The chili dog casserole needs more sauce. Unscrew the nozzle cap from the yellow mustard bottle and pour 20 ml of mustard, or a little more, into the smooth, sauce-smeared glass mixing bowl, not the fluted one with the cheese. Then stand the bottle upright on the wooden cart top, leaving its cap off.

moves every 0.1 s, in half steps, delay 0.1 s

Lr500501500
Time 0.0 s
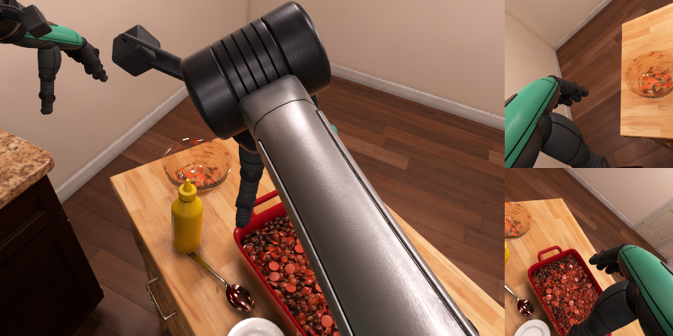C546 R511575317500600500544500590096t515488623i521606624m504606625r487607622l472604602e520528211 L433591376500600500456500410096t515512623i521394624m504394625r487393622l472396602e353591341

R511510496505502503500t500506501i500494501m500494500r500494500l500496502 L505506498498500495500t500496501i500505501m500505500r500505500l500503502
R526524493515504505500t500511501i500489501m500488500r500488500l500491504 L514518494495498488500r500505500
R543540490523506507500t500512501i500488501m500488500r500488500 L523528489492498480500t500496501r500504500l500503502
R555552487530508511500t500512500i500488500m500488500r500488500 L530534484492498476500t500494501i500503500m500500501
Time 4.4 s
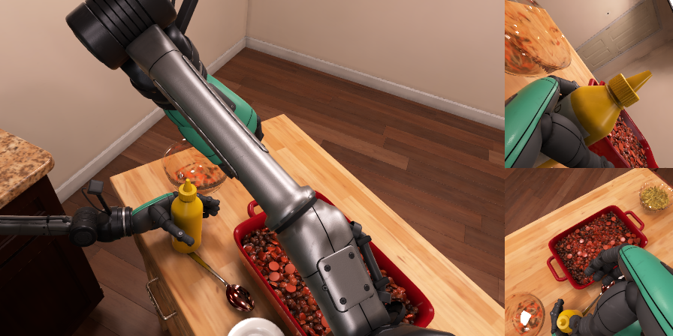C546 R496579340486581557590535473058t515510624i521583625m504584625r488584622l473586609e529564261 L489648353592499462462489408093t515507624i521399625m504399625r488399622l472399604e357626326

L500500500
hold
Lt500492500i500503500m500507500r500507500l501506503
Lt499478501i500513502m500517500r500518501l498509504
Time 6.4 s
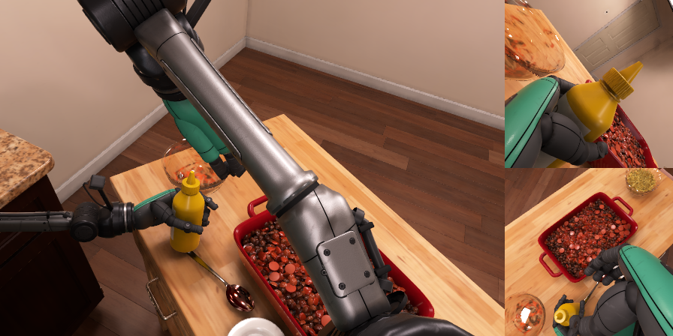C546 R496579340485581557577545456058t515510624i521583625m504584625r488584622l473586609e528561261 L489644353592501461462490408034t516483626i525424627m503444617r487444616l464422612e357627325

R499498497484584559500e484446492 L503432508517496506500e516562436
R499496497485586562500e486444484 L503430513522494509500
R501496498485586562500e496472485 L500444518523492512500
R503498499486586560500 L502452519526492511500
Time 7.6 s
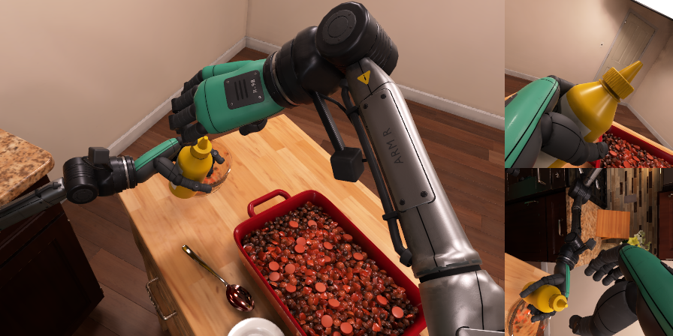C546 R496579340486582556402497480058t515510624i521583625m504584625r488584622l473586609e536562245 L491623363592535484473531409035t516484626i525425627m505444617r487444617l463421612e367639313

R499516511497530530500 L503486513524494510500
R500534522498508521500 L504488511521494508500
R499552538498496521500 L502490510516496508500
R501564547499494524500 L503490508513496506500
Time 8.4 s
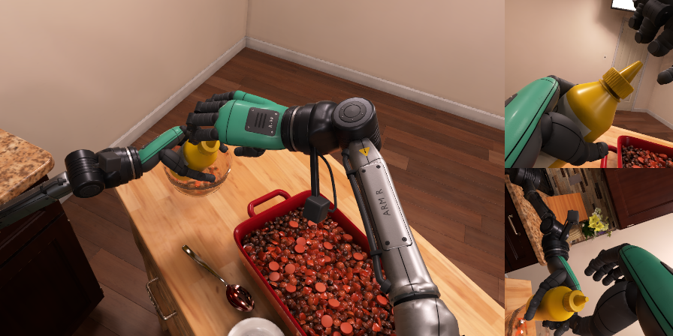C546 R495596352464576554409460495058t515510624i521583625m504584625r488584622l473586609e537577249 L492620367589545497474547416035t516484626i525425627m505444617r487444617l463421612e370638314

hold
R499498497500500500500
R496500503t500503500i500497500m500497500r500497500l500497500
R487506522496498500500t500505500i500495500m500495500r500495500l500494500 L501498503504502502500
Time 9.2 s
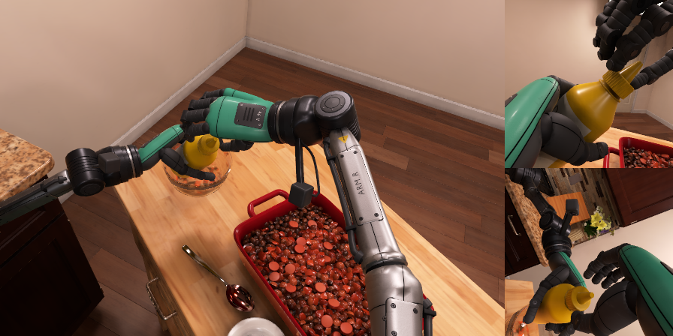C546 R491599359463579549408460495046t515516624i521577626m504577625r488578622l473579609e533577256 L492620368589545498472551419035t516484626i525425627m505444617r487444617l463421612e369637315

Rt500504500i500495500m500495500r500495500l500495500
R500498496500500500500t500504500i500495500m500495500r500495500l500495500 L500496496502500501500
R499498497t500499500i500495500m500495500r500495500l500495500
Ri500495500m500495500r500495500l500495500 L500498500
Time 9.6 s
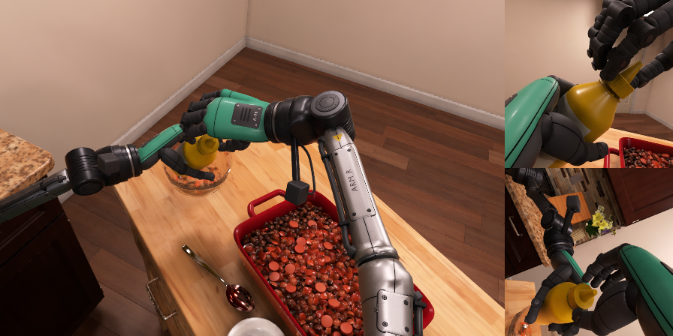C546 R490600359463579548408460495036t515519624i521571626m504571625r488571622l472572609e532577258 L492620368589545498472552420035t516484626i525425627m505444617r487444617l463421612e369637316

Ri500494500m500495500r500495500l500495500
Ri500494500m500495500r500495500l500495500
Ri500494500m500495500r500495500l500495500
Ri500494500m500495500r500495500l500495500
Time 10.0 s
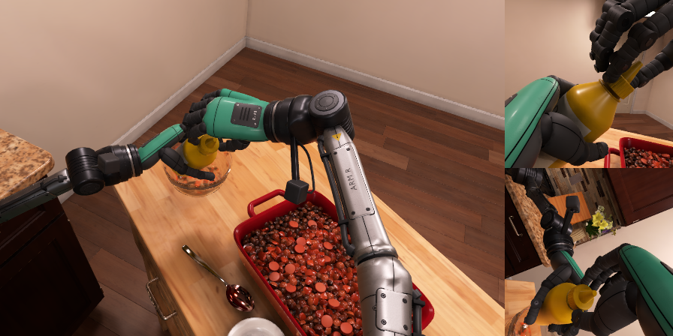C546 R490600360463579548409460495031t515517624i521563626m504564625r488564622l472565609e532577259 L492620368589546498472552420035t516484626i525425627m505444617r487444617l463421612e369637316

Ri500499500m500495500r500495500l500495500
Rm500495500r500495500l500495500
Rm500495500r500494500l500495500
Rm500494500r500494500l500495500
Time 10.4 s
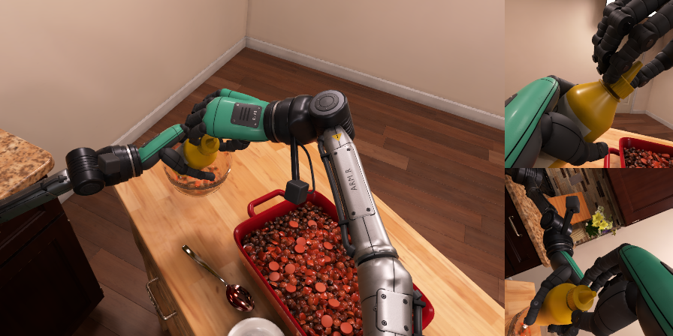C546 R490600360463579548409460495028t515517624i521563626m504558626r488558622l472558609e532577258 L492620368589546498472552420035t516484626i525425627m505444617r487444616l463421612e369637316

Rt501511499i500494498m500498499r500496500l500497500
Rt502525495i499487496m500496497
Rt503537489i499481493m500492495
Rm501491495 L498496499
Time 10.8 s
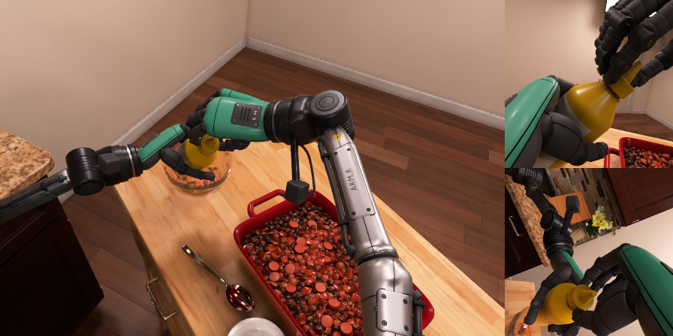C546 R490600360463579549408460495024t514521624i521562626m504558626r488554622l472556609e532577258 L492620368589546498472552420035t516484626i525425627m505444617r487444617l463421612e369637316

Rt504529491i499481493 L498496499
hold
hold
hold
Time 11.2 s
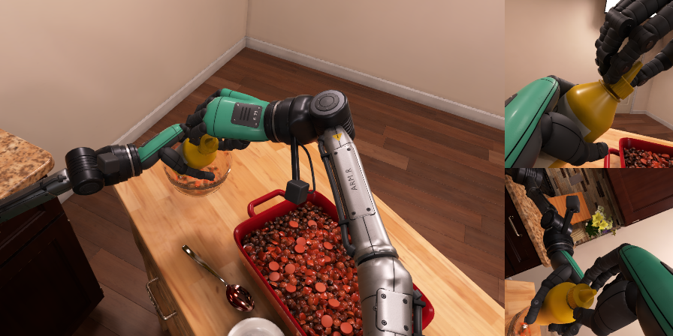C546 R490600360463579548409460495024t514521624i521563626m505558625r488554622l472556609e532577259 L492620368589545498472552420035t516484626i525425627m505444617r487444617l463421612e369637316

R500500500501500498500 L499496497499502502500
R500500500503494495500 L499496497497508505500
R499500497506486492500 L498498495493514510500
R498500499508480488500t503533489i499478491m500490495 L496498496490520515500
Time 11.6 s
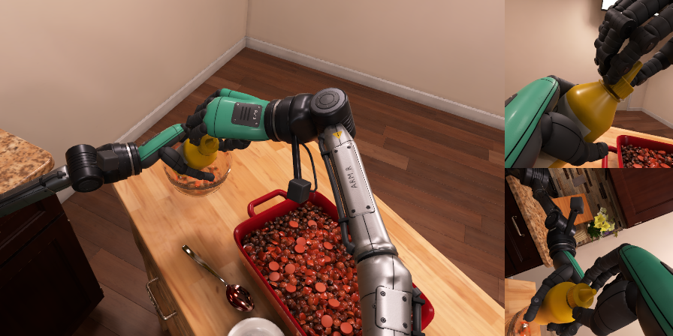C546 R490600360463579549408462492023t516522624i521563626m505558625r488554622l472556609e532577259 L492620368588547494467550420035t516484626i525425627m505444617r487444617l463421612e367635318

R498502499510478485500t501536487i499476490m500489495 L496498496488526519500
R498502499512476484500t499540484i499474489 L495498497486528520500
R499502497512474484500t496539484 L492498498486528520500
R500502496510474485500t492538485i499472488m501493496 L491496500486528520500e496422545
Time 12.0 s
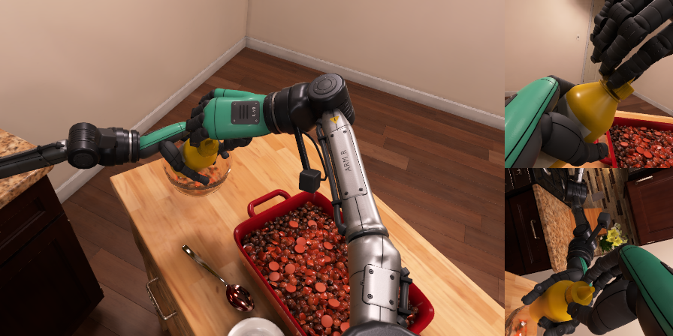C546 R490600360463579549407473474021t525523624i522564626m504554624r488554622l472556609e529576263 L492621366579555474448539424035t516485626i525425627m505444617r487444617l463421612e362620331

R500502496511474483500t490538485 L493494501486528520500e509444531
R500502496511474483500e483482516 L492494503486528520500
R500502496510476485500t488538485m501494497 L491494500487528518500
R502500496507486490500t492538485m501490496 L494490499490518511500
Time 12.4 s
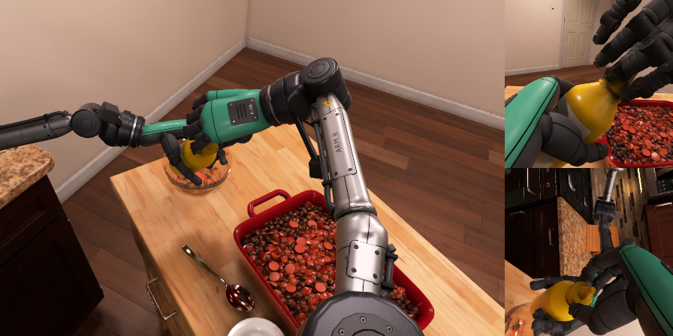C546 R490601359462579549412486454022t514524624i527563626m503560626r488554622l472556609e525573269 L490621364563562453429523434035t516485626i525425627m505444617r487444616l463421612e365609338

Rt500533488i493475489m501485493
Rt505525492i493480492 L499496497498502504500
R501500498499500497500t509530490i491480491m502483492
Rt512535487i491479490m502483492
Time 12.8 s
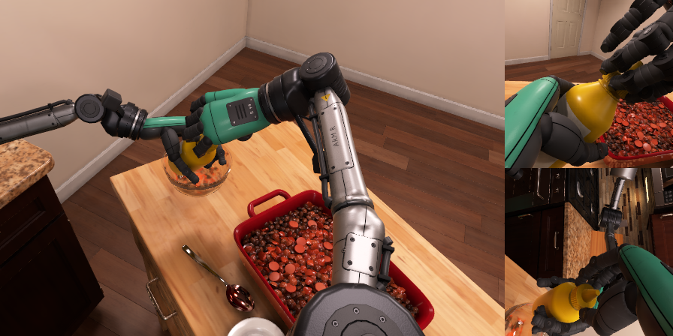C546 R490601359462579548413488452022t507523623i524561626m503560626r488554622l472556609e524572269 L490621364560562449426520436035t516484626i525425627m505444617r487444616l463422612e366609338

Rt512538485i496476489
R501500503501500498500
R502500501508484488500m502485493 L497496501500502500500
R501502498519464476500i498474488 L497496501499504502500
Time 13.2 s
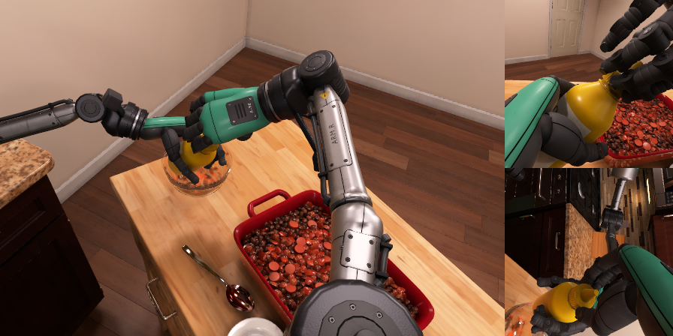C546 R490601359462579548415492447023t513523624i522563626m504559625r488554622l472556609e523572271 L490621364560562449425520437035t516484626i525425627m505444617r487444616l463422612e366609338

R502502496528442462500 L496496500498506504500
R502502496535428452500 L496494500498506504500
R503500499536420449500 L493492501497508505500
R504500497537418447500 L493492501496508504500
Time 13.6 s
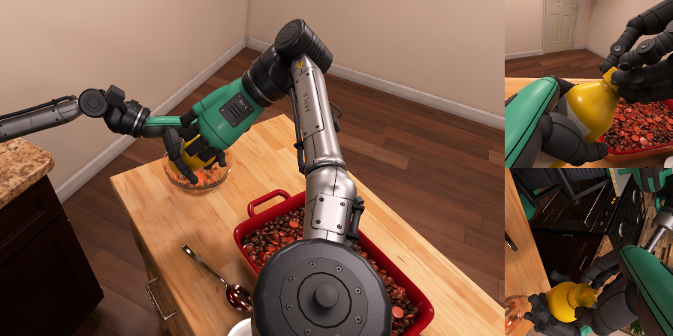C546 R490601359462579549454530416023t513523624i523563626m505560625r488554622l472556609e516566277 L489621364555563445422516440035t516484626i525425627m505444617r487444616l463422612e369608338

R505500498539418448500 L494492499496508503500
R507502499539420448500t508538485i497473488 L495494497498508504500
R507500499539420448500 L496494498497508505500
R506500501539420448500 L495494497496508503500
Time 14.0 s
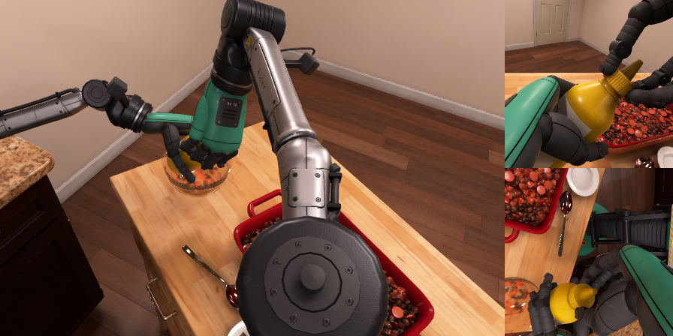C546 R491601359462579548523559422023t513523624i523563626m505559625r488554622l472556609e516560274 L488621364549563440418511444035t516484626i525424627m505444617r487444616l463422612e371607339

R506500501539418448500e526470461 L495494497496508503500
R506500501539418448500 L495496497498508504500
R504498500539418448500t508539484 L496496496498510504500
R504498502539420448500 L496496496498510504500
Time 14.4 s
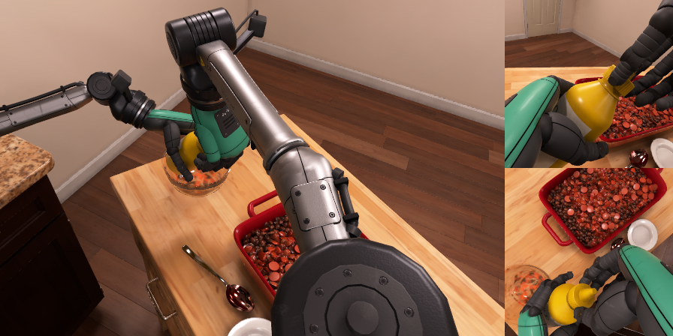C546 R492601359462579548574557464023t514522624i522562626m505559625r488554622l472555609e521556268 L487621363544563436415507448035t517483626i525423627m505444617r487444616l463422612e373605339

R504498502541420449500 L497496496498510504500
R504496502540418451500t507540484m500487494 L498496495498508504500
R502496501538418450500 L496498494498508504500
R499496502541418449500 L496498494498510504500
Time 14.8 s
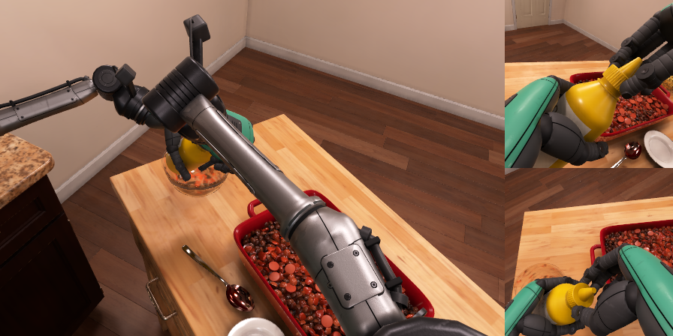C546 R492600360463580548591520537022t518522624i522563626m504557625r488554622l472556609e531557254 L487620363537562431411501454035t517483626i525423627m505444617r487444616l463422612e377604339

R499496502541418449500e535526437 L498500495500510504500
R497496501540418451500 L498500495500510504500
R496496500540416451500t501540484m501490495 L498500495500508504500
R496498498539418452500e516516454 L500502496497508505500
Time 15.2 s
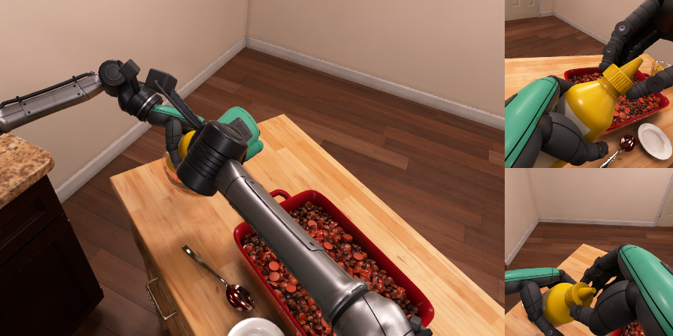C546 R492600360463580547551475582022t519522624i522563626m504556625r488554622l472555609e537563242 L486620362531561427409498459035t516483626i525423627m505444616r487444616l463422612e381602339

R496496498532434462500 L499498497500508504500
R495496497524454474500 L500498500501506503500
R496492496515470483500 L499496502501504503500
R499490493509482491500t501539484 L498498499498502504500
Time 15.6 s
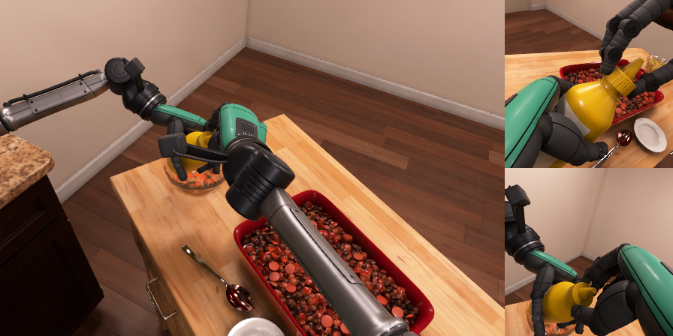C546 R492600360463580548513453587022t518522624i522563626m504557625r488554622l472555609e538562238 L486621362527560425407496463035t516484626i525424627m505444616r487444616l463422612e383601339

R501490494
Rt500532489i498476490m500491495
R499498497500500500500t500527492i498478491m500492496
hold
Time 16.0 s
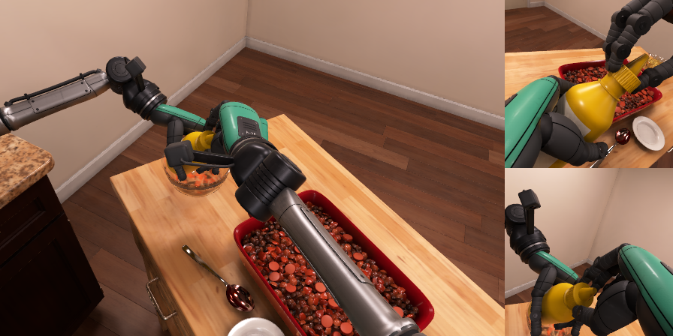C546 R492598359463579548507451587022t515522624i523563626m504558625r488554622l472555609e538559237 L486621362526560424407494464035t516484626i525424627m505444616r487444616l463422612e384601339

Rm501491496 L500498500502502501500
hold
hold
hold
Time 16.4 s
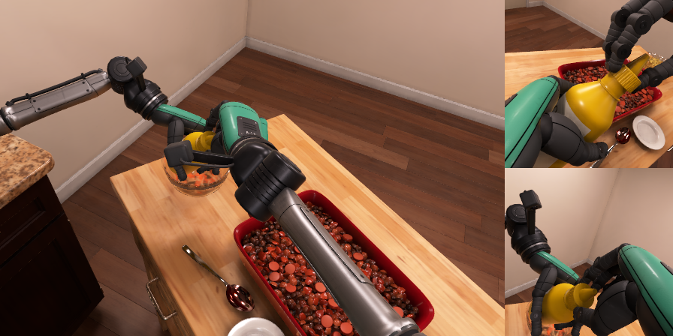C546 R492598359463579548507451587023t514522624i522563626m504558625r488554622l472555609e538559237 L486621362525560424407494465035t516484626i525424627m505444616r487444616l463422612e385600339

R496498498
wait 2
Rt504528492
R504492493 L496504504
R509478482 L489516513502498501500
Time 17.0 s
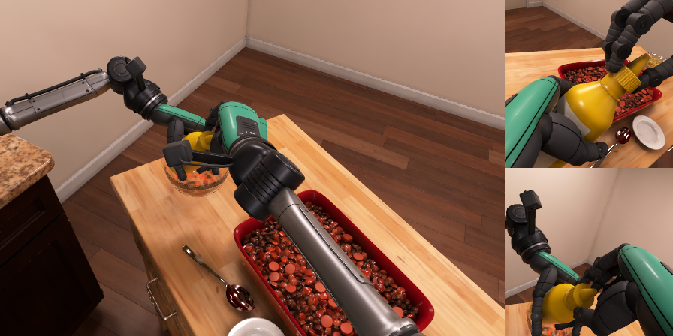C546 R492598359463579548507451587023t514522624i522563626m504558625r488554622l472555609e538559237 L486621362525560424407495465035t516484626i525424627m505444616r487444616l463422612e385600339

R503488477495504497500 L484524528503492499500
R485520481486508493500 L481524542505484498500
R465556494478512489500 L480520555509476495500
R454578506475514488500 L480512564512470495500e460506505
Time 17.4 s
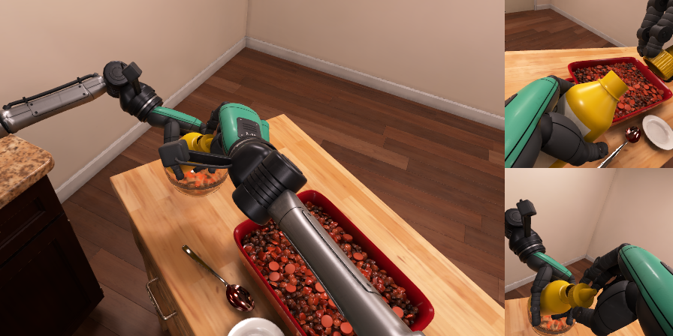C546 R491600355467584544509456589023t515522624i522563626m504557625r488554622l472555609e537558236 L483626369532562428410497457035t516484626i525424627m505444616r487445616l463422612e381603339

R452590512473514487500 L479510565513468495500e458504504
R449592513471514486500t503530491i498478491 L480508564515468496500e463504502
R448592510470512483500 L479512561518470500500e466502501
R448590510469510480500t503534488i498476489m501490495 L478512558522472504500e469496505
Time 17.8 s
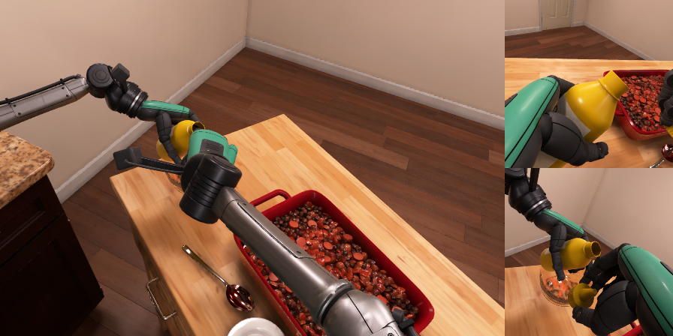C546 R481620357480594528515474595023t515522624i522563626m504557625r488554622l472555609e532558253 L479629383549567444422505438035t516484626i525424627m505444616r487445616l463422612e373604340

R453592510469508480500t504538485i498474488m501489494 L478514554524476510500e473492505
R454590511471506481500t505540484i496473487 L478512549527480513500e479486505
R461594507475504483500m501488494 L480514546527482518500e484482505
R470598507482504487500i500473488 L481514542527482518500e488478507
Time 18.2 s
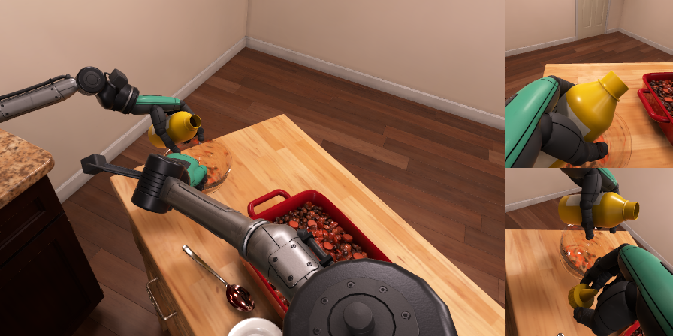C546 R473637358493599510518492598023t515522624i520563626m504558625r488554622l472555609e522559268 L475633394552577462431511428035t516484626i525424627m505444616r487445616l463422612e370602340

R480598504488502492500 L482514536523484516500
R490586502 L486508529521488512500
R496572498498500499500 L490506520515492510500
R499552497
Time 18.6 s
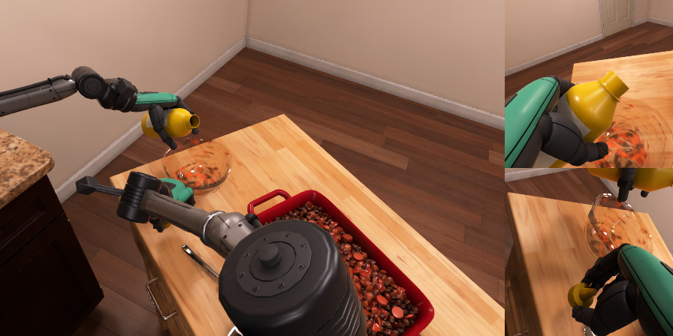C546 R468658359499600500519500598023t516522624i520563626m504557625r488554622l472555609e514568279 L471636403546587482438516423035t516484626i525424627m505444616r487445616l463422612e367599341

R501532498t502536487i500475489m500490495
R501514498t500528491i500479492m500492496
Rt500527492
hold
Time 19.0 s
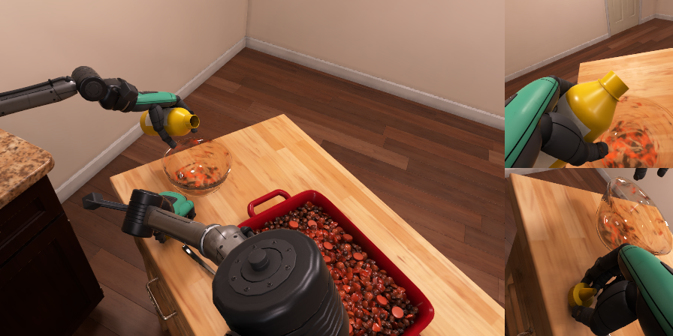C546 R468666359500600499519501598023t516522624i520563626m503557625r488554622l472555609e513573280 L471637405544588485439517422035t516484626i525424627m505444616r487445616l463422612e367599341

hold
hold
L498498499
hold
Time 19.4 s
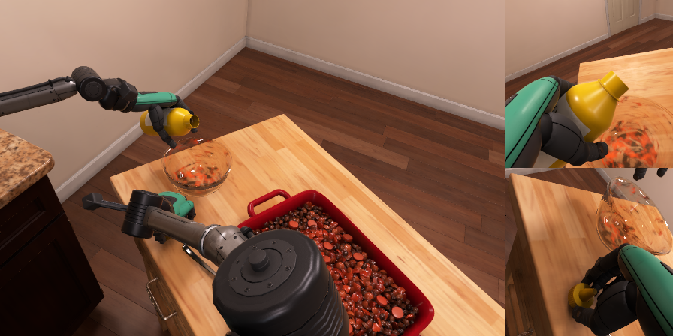C546 R468666359499600500519501598023t516522624i520563626m503557625r488554622l472555609e513573280 L471637405544588485439517422035t516484626i525424627m505444616r487445616l463422612e367599341

L500498500
Rt500528492
hold
hold
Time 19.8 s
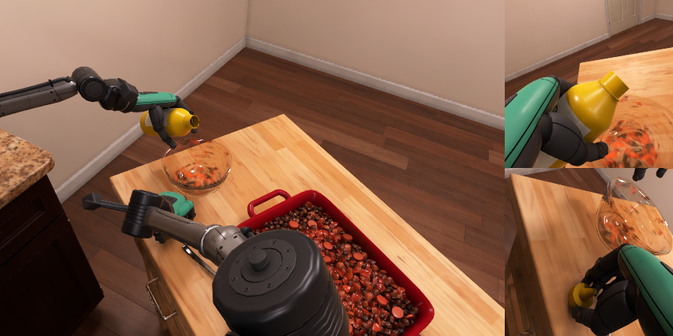C546 R468666359499600500519501598023t515522624i520563626m503557625r488554622l472555609e513573280 L471637405544588485439517422035t516484626i525424627m505444616r487445616l463422612e367599341

L495498502509500513500
L491500505518500527500
L492498507523498531500
R501498498 L493498505522500533500
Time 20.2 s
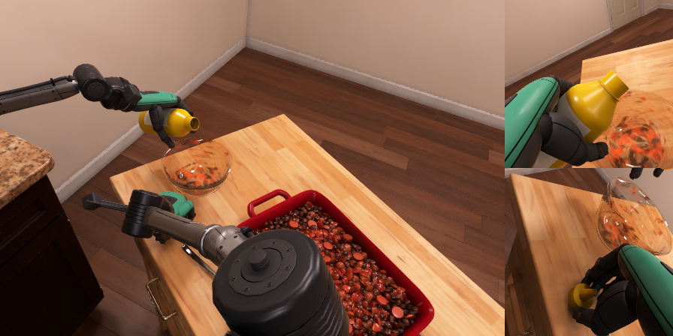C546 R468666359499600500519501598023t515522624i520563626m503557625r488554622l472555609e513573280 L470638406536593490438516423035t516484626i525424627m505444616r487445616l463422612e368597342

L494494504522500533500
Rt500528491 L495492502521500530500
L496492503519500525500
L496492503514500520500
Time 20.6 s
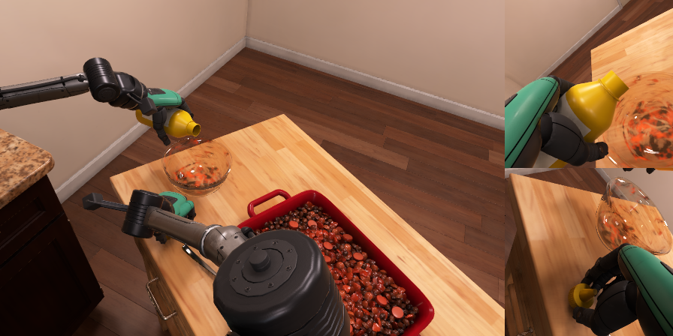C546 R468666359499600500519501598023t514522624i520563626m503558625r488554622l472555609e513573280 L467638408512599507435513426035t516484626i525424627m505444616r487445616l463422612e372591343

L498494499507500512500
hold
hold
hold
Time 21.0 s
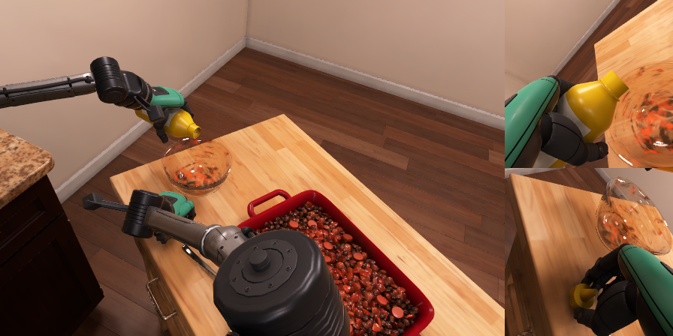C546 R468666359499600500519501598023t513522624i520563626m503558625r488554622l472555609e513573280 L467637408505599512434512426035t516484626i525424627m505444616r487445616l463422612e373590343

hold
hold
hold
hold
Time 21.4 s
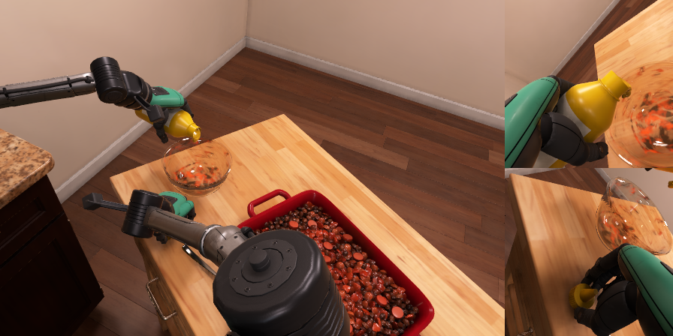C546 R468666359499600500519501598023t513522624i520563626m503558625r488554622l472555609e513573280 L467637408505599512434512426035t516484626i525424627m505444616r487445616l463422612e373590343

hold
hold
hold
hold
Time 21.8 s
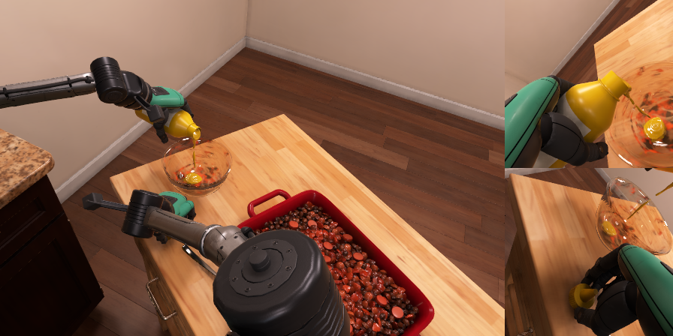C546 R468666359499600500519501598023t513522624i520563626m503558625r488554622l472555609e513573280 L467637408505599512434512426035t516484626i525424627m505444616r487445616l463422612e373590343

hold
hold
hold
Rt503528492
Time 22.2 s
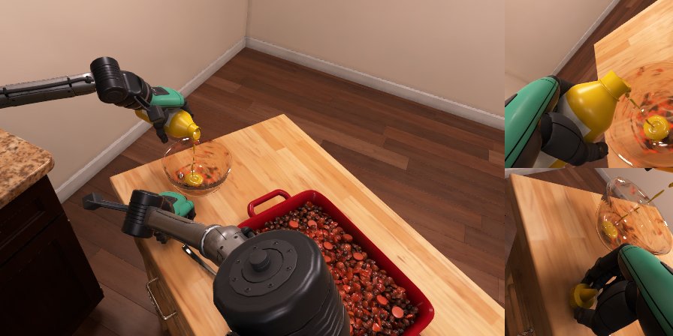C546 R468666359499600500519501598023t513522624i520563626m503558625r488554622l472555609e513573280 L467637408505599512434512426035t516484626i525424627m505444616r487445616l463422612e373590343

hold
hold
hold
hold
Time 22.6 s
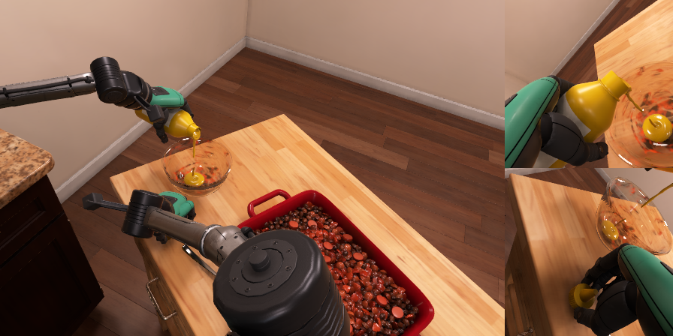C546 R468666359499600500519501598023t513522624i520563626m503558625r488554622l472555609e513573280 L467637408505599512434512426035t516484626i525424627m505444616r487445616l463422612e373590343

hold
hold
hold
hold
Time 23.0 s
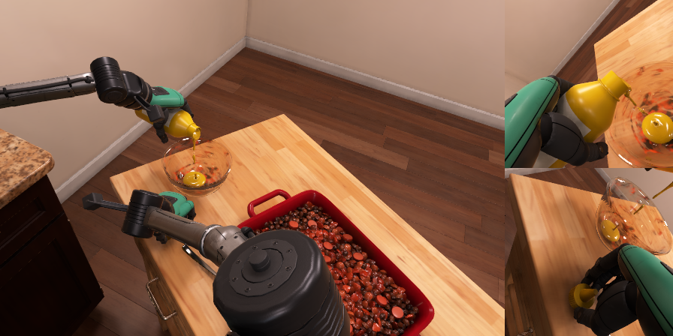C546 R468666359499600500519501598023t513522624i520563626m503558625r488554622l472555609e513573280 L467637408505599512434512426035t516484626i525424627m505444616r487445616l463422612e373590343

hold
hold
L499498497499500497500
L502500496493500488500
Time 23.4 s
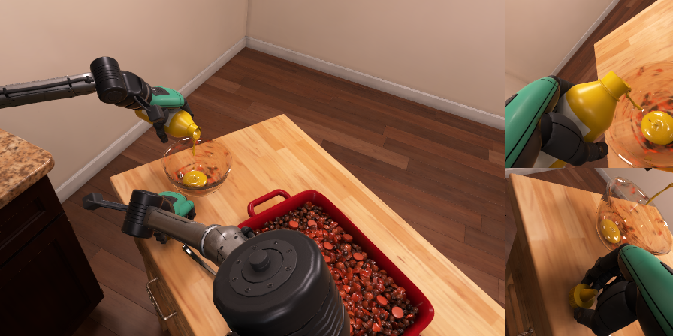C546 R468666359499600500519501598023t513522624i520563626m503558625r488554622l472555609e513573280 L467637408505599512434512426035t516484626i525424627m505444616r487445616l463422612e373591343

L504502497485500477500
L504500497478500471500
L504500496477500469500e483516498
L507496495480500468500
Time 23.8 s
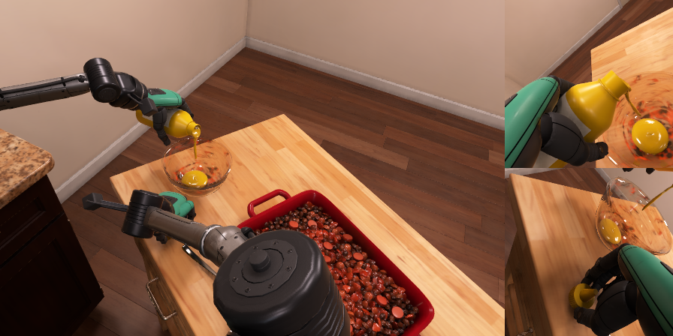C546 R468666359499600500519501598023t513522624i520563626m503558625r488554622l472555609e513573280 L468638407519598502435514425035t516484626i525424627m505444616r487445616l463422612e371593343

L508494493479500470500
L509490491479500470500
L509490491479500470500
L511490492477500469500
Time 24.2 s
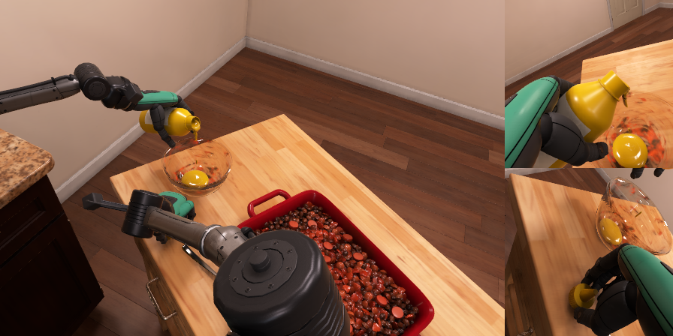C546 R468666359499600500519501598023t513522624i520563626m503558625r488554622l472555609e513573280 L471637405544589485439517422035t516484626i525424627m505444616r487445616l463422612e368599341

L512488490477500469500
L510488489480498468500
L504488488482494469500
L488488488484490470500
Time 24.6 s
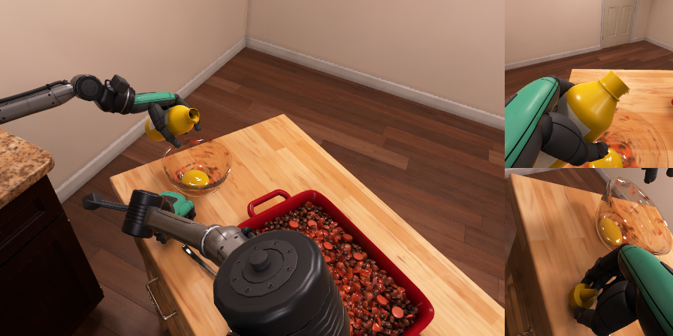C546 R468666359499600500519501598023t513522624i520563626m503558625r488554622l472555609e513573280 L474634403563573473445518419035t516484626i525424627m505444616r487445616l463422612e366606339

L473488487488484470500
L465490485490480471500e436524480
L461490483490478471500e435518479
L461490485490478471500e440516477
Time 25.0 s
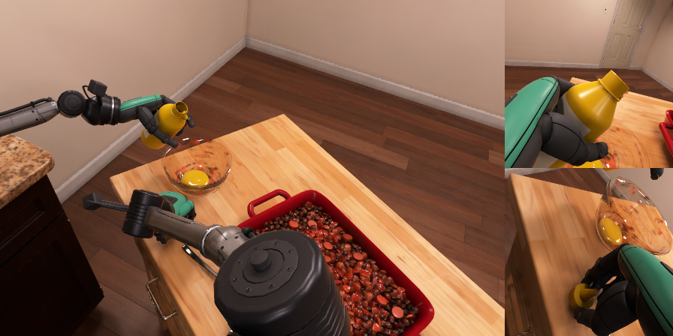C546 R468666359499600500519501598023t513522624i520563626m503558625r488554622l472555609e513573280 L469631400581554476460521411035t516484626i525424627m505444616r487445616l463422612e354612335

L462492486489480472500e445514475
L465490485491480473500e450504480
L466492483492480471500e449482490
L466496483490480471500e455464500
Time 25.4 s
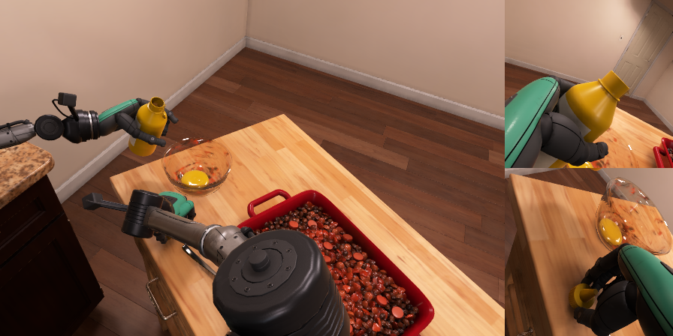C546 R468666359499600500519501598023t513522624i520563626m503558625r488554622l472555609e513573280 L462629397593534487479522405035t516484626i525424627m505444616r487445616l463422612e343612331

L465506485490478471500e467480495
L473530487490478471500e487524480
L483564489491480473500e507556472
L492576494493484479500
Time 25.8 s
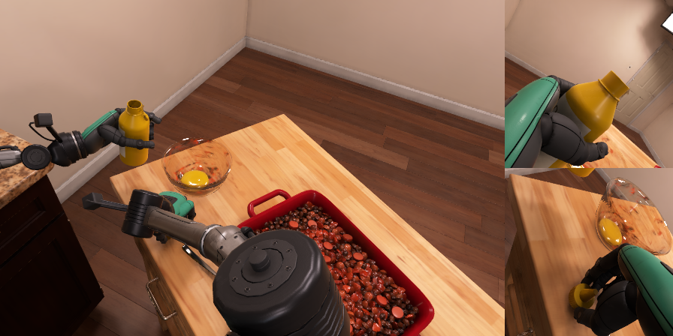C546 R468666359499600500519500598023t513522624i520563626m503558625r488554622l472555609e513573280 L456631395599515500497518402035t516484626i525424627m505444616r487445616l463422612e338611329

L495576497494488486500
L499560497497494492500
L499542497
L498520499
